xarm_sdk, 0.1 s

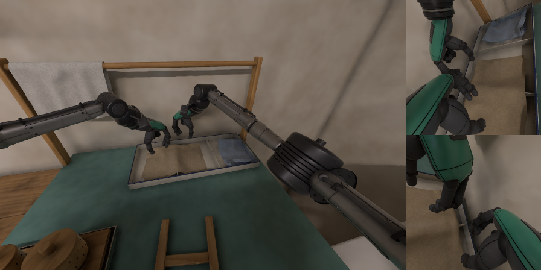R 681 15 91, 6 -6 -100, 59 81 -2, 44, tips 15 17 125, 24 76 126, 7 77 125, -10 40 66, -21 39 60. L 592 109 92, 2 3 -100, -74 68 1, 43, tips 15 -18 125, 24 -76 125, 6 -76 125, -10 -41 66, -21 -39 60. Base. Head -6 26. Camera 148 -9 427, 84 -9 -54, -10 -100 1
right.set_servo_cartesian([681.4, 14.6, 90.7, -179.1, 4.7, 144.1])
right.set_gripper_position(390)
right.move_thumb(15.0, 17.2, 124.7)
right.move_index(24.1, 76.0, 125.7)
right.move_middle(6.5, 76.6, 125.3)
right.move_ring(-9.7, 39.9, 65.7)
right.move_little(-21.4, 39.3, 59.8)
left.set_servo_cartesian([592.2, 109.5, 91.8, 179.5, 1.9, -132.5])
left.set_gripper_position(385)
left.move_thumb(15.0, -17.5, 124.7)
left.move_index(23.7, -76.0, 125.5)
left.move_middle(6.1, -76.0, 125.5)
left.move_ring(-9.8, -40.7, 65.6)
left.move_little(-21.5, -39.3, 59.6)
base.move(0.0, 0.0, 0.0)
head.move(-5.6, 25.8)

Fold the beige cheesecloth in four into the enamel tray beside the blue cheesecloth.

right.set_servo_cartesian([678.7, 24.5, 85.4, -180.7, 6.6, 151.4])
right.move_thumb(15.1, 17.6, 124.7)
right.move_index(24.1, 76.1, 125.7)
right.move_middle(6.5, 76.0, 125.2)
right.move_ring(-9.6, 40.0, 65.5)
right.move_little(-21.2, 39.3, 59.9)
left.set_servo_cartesian([582.7, 97.6, 86.9, 180.7, 4.4, -140.2])
left.set_gripper_position(387)
left.move_thumb(15.2, -17.2, 124.9)
left.move_middle(6.0, -76.1, 125.4)
left.move_ring(-9.8, -40.9, 64.9)
left.move_little(-21.3, -38.6, 59.6)
base.move(-0.1, 0.0, 0.0)
